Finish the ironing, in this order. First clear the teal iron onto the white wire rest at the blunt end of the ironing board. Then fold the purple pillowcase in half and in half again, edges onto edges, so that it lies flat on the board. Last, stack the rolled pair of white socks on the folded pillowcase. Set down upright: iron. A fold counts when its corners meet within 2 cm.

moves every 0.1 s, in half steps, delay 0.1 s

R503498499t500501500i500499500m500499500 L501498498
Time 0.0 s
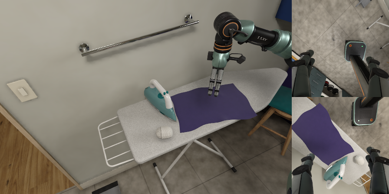C542 R561619397500600500461500408126t500425646i512574647m488574647e633592389 L493637209500600500539500592126t500575645i512426647m488426647e532563142

R496500505499502502500t500509500i500491500m500491500
R485502515497504503500t500512500i500488500m500488500
R476502527495508507500t500511500i500489500m500489500 L503500499
R466502533494510508500t500508499i500490499m500490499
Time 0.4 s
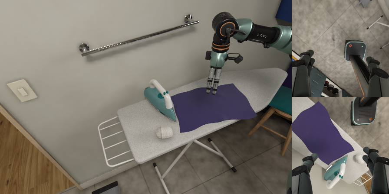C542 R558620399499600498459498409111t500435646i512563647m488563647e634586388 L493636209500600500539500592126t500575645i512426647m488426647e532563142

R467504532496508509500t500506500i500489500m500489500
R473502528497506507500t500506500i500489500m500489500
R484500517498504506500t500506500i500488500m500488500
Rt500507500i500489500m500489500
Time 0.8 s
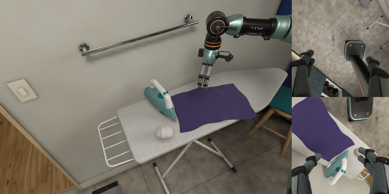C542 R552621405494600495455493411090t500443646i512551647m488551647e631573384 L493637209500600500539500592126t500575645i512426647m488426647e532563142

R500498500t500508500i500489500m500489500
Rt500509500i500488500m500488500
Rt500509500i500495500m500495500
Rt500509500i500495500m500495500
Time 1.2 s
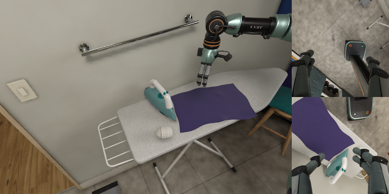C542 R551621406493600495454492411067t500453646i512537647m488537647e630572384 L493637209500600500539500592126t500575645i512426647m488426647e532563142

R501496503501502503500t500508500i500497500m500497500
R502494512500506504500t500501500i500499500m500499500
R501492522501508509500t500507499i500492499m500492499
R500490535501510513500t500503500i500498500m500498500
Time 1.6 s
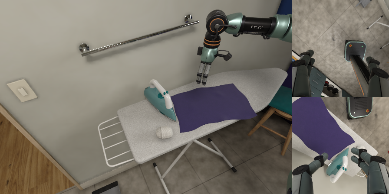C542 R551620408491599495452491413058t500460646i512534647m488534647e631573384 L493637209500600500539500592126t500575645i512426647m488426647e532563142

R499488543501514518500t500505500
R500488552500518522500i500502500m500502500
R500490556499520523500t500502500
R498494560497522523500
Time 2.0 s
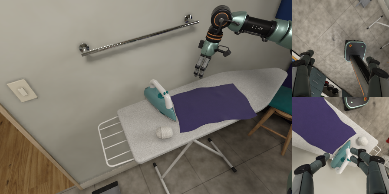C542 R550618416479598496446485417050t500465646i512532647m488532647e633582387 L493637209500600500539500592126t500575645i512426647m488426647e532563142

R494500560494524524500
R489506561492524525500e479580519
R485512556490524524500e468582519
R478518552486524522500e459578515
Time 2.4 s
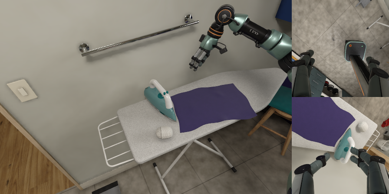C542 R548618430460592496436469430050t500466646i512533647m488533647e631598391 L493636209500600500539500592126t500575645i512426647m488426647e532563142

R469524541485522520500e449572513
R459526535481520518500e437570510
R452528525480518516500
R447526517482514512500
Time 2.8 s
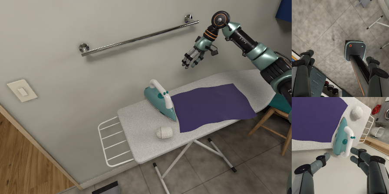C542 R540624439447584492432452445050t500466646i512533647m488533647e620613394 L493636209500600500539500592126t500575645i512426647m488426647e532563142

R440526507483512510500
R442520499483508508500
R443516491484506506500
R448512489488504503500
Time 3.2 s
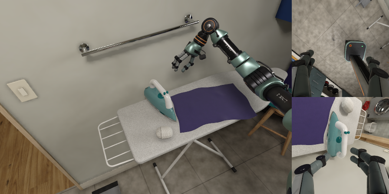C542 R528629440440579485432441457050t500466646i512533647m488533647e606622394 L493637209500600500539500592126t500575645i512426647m488426647e532563142

R455510487490502502500
R466504488490502502500
R478502491
R490500493
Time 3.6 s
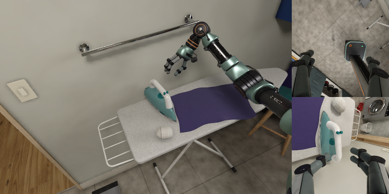C542 R519631438439577480432436463050t500466646i512533647m488533647e595625393 L493637209500600500539500592126t500575645i512426647m488426647e532563142

R497498497500500500500
hold
hold
hold
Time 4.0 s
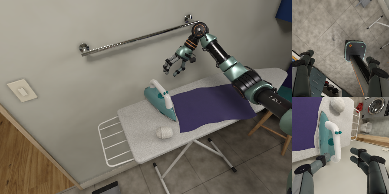C542 R518631438439577480432436464050t500466646i512533647m488533647e593625393 L493637209500600500539500592126t500575645i512426647m488426647e532563142

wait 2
R504496495
hold
R503496497
hold
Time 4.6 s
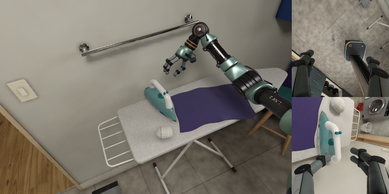C542 R518631438439577480432436464050t500466646i512533647m488533647e594625393 L493637209500600500539500592126t500575645i512426647m488426647e532563142

hold
R492514494
R481534490
R469556487
R464566487
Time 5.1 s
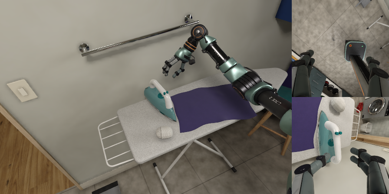C542 R516634437439577480432436464050t500466646i512533647m488533647e594627392 L493637209500600500539500592126t500575645i512426647m488426647e532563142

R462568486
R464562487
R471548487
R476536490
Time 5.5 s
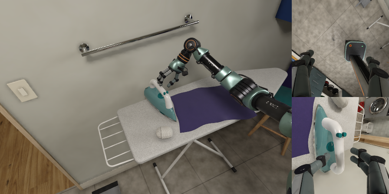C542 R508648434439577480432436464050t500466646i512533647m488533647e591633390 L493637209500600500539500592126t500575645i512426647m488426647e532563142

R480528491
R482522490
R492514494
R499504497
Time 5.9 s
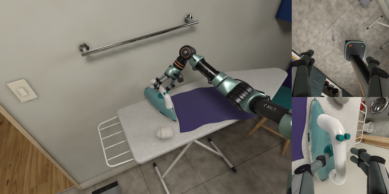C542 R504655433439577480432436464050t500466646i512533647m488533647e588637388 L493637209500600500539500592126t500575645i512426647m488426647e532563142

hold
hold
Rt500504500i500496500m500496500
Rt500505500i500495500m500495500
R501496498t500505500i500495500m500495500
